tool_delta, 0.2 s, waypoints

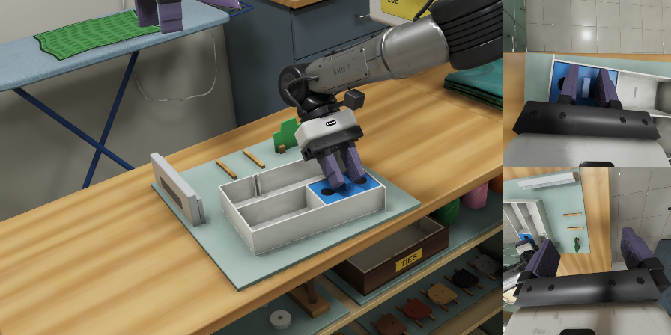R -206 345 1085, -4 99 -16, -54 12 83, 94. L 97 559 847, 29 69 -66, -91 0 -40, 27. Base. Camera 640, -6 53 85, 99 11 0

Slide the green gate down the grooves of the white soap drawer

R500500500 L512500476496500503500 B500500500
